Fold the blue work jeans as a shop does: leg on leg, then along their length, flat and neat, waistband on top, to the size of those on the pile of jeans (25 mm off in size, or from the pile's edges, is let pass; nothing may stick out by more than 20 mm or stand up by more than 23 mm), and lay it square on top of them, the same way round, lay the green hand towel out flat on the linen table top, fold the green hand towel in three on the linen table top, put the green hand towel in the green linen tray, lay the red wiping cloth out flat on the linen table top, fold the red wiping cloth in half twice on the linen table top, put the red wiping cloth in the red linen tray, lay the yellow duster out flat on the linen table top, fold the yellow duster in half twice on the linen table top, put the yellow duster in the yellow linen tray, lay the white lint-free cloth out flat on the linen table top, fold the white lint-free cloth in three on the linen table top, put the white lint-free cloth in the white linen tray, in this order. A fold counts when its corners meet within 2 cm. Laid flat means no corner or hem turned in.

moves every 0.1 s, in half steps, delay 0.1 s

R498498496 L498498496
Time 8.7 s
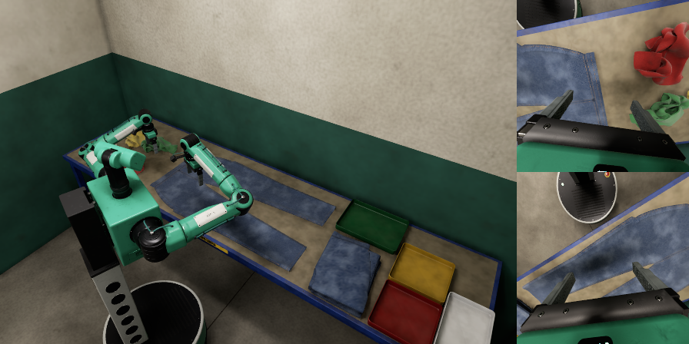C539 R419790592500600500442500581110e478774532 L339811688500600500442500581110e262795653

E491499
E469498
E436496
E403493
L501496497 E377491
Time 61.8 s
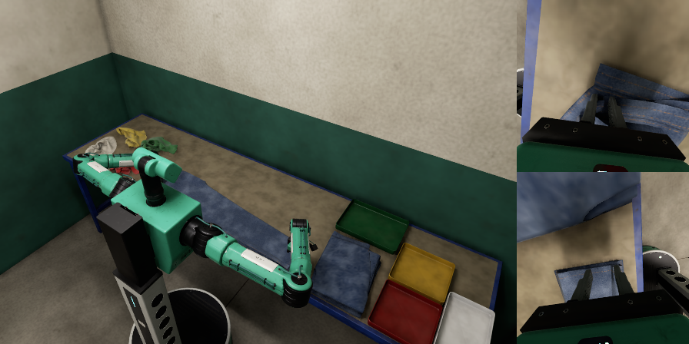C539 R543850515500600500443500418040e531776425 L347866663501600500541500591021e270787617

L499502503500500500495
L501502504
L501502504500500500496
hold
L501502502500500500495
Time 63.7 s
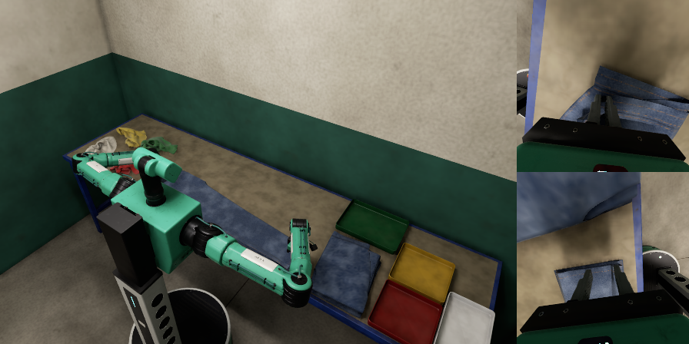C539 R543850515500600499443500418040e531776425 L345862665500600500541500591008e269785616

hold
hold
L494498502500504500500
L489498505502506499500
L484496509502506499500
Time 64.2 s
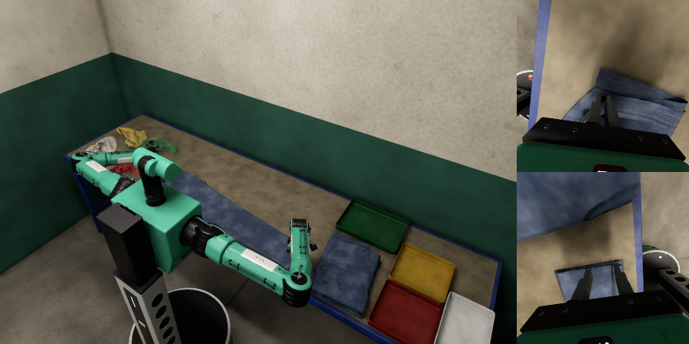C539 R543850515500600499443500418040e531776425 L344861665499600500542500591008e268784616

L480496509500508500500
L479498512500510500500
L479500512500510500500
L479502512500508500500
L479504512500508500500
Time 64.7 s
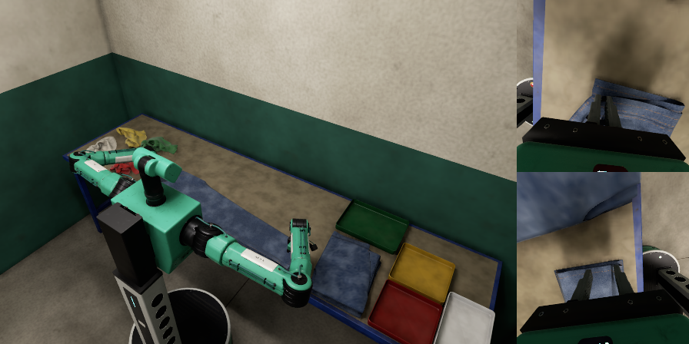C539 R543850515500600499443500418040e531776425 L339860669500600500549500587008e267781614

L479506512500510500500
L482506513500510500500
L485506510500508500500
L490504507
L493502505501502502500
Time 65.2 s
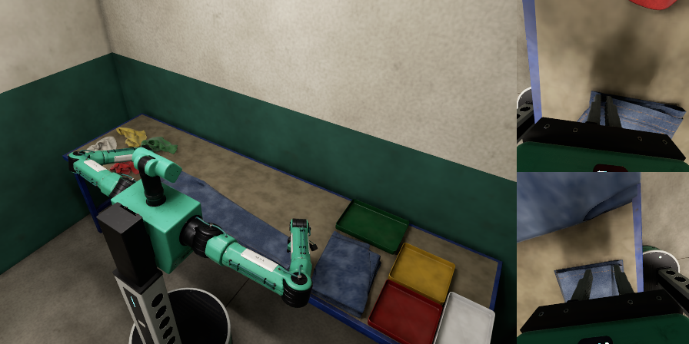C539 R543850515500600499443500418040e531776425 L334862672500600500556500583009e267780614

hold
hold
hold
hold
R498498501500508500500 L498498497
R498498504500518500505
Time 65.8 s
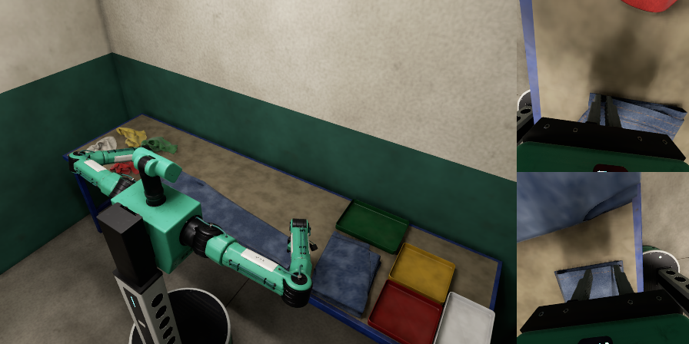C539 R543850515500600499443500418040e531776425 L333863673499600500557500582009e267781614

R499496506500528500500 L495502496
R500496507500534500500 L495504496
R500496507502534499500 L494502495
R498496508502534499500 L495502493
R497496507500536500500 L495502493
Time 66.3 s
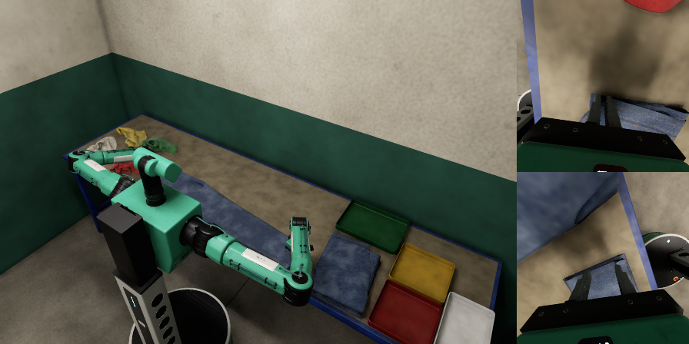C539 R543850517500600500424500435045e532777426 L333863672500600500557500582009e266780613

R498496508500536500500 L495502496500500500507
R498496508500534500500 L495500496
R498496508500534500505 L496500498500500500515
R500498507500534500500 L496498498500500500506
R501498509500536500500 L498498497
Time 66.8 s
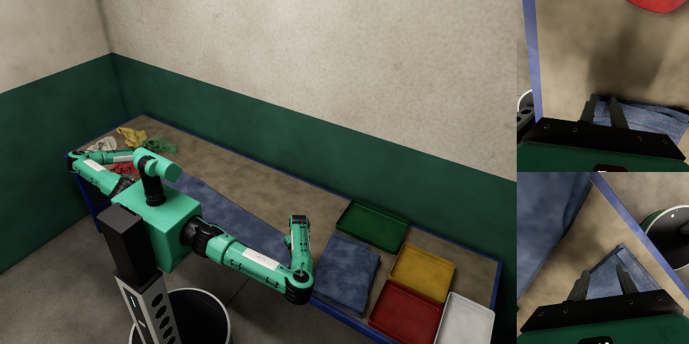C539 R543849520500600500406500466050e533778428 L332864671500600500557500582025e266779613

R500498510500536500500 L498496497500500500505
R498500508500536500500 L498496497500500500518
R498500508500534500500
R500500510500534500500 L501496497500500500505
R500500510501534502500 L498490497
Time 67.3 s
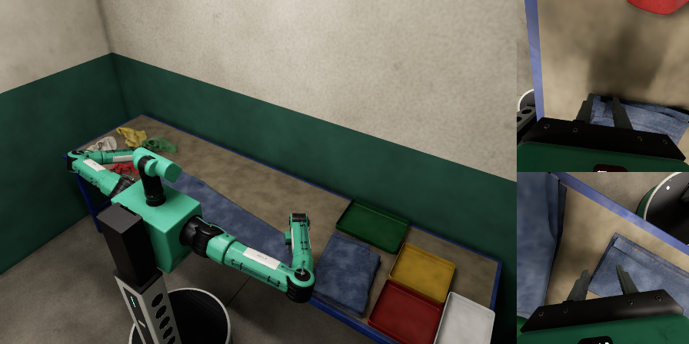C539 R543849523500600500400500499050e535779431 L332864671500600500557500582039e266779613

R498500508503534505500 L495480496500500500503
R498502508503534505500 L492472496
R498502508503534505500 L492470496500500500503
R498504508503534505500 L493468497
R498506508502532506500 L494468499500496500500
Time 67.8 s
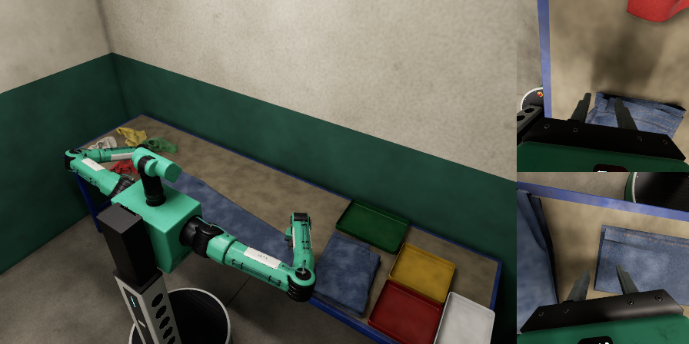C539 R543850526496600502405496531050e536780433 L330858670499600500557500582045e264775611

R499506506502522506500 L493464505502486499500
R499506503502514503500 L495460511502476499500
R500508500501512502500 L496458515500470500500
R500508500501510502500 L496460515500468500503
R499508503501508502500 L497460517500470500500
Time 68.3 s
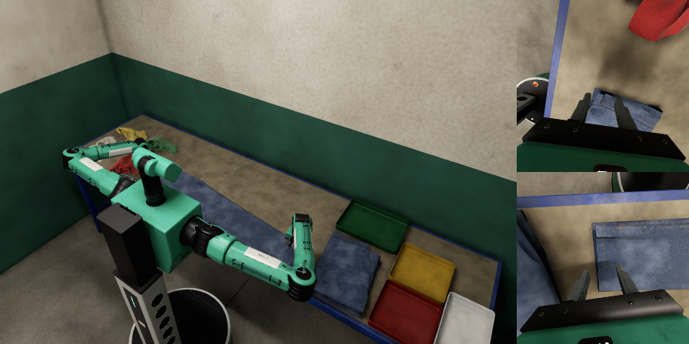C539 R543852527493600504412492547050e536781433 L329848673500600501540500592046e263773610

R501508502501510502500 L497460517500470500500
R500510500501510502500 L496460515500470500500
R498508501499510503500 L496458515500472500500
R498506501499508503500 L496466512500476500500
R500504500501506502500 L498476508500482500505
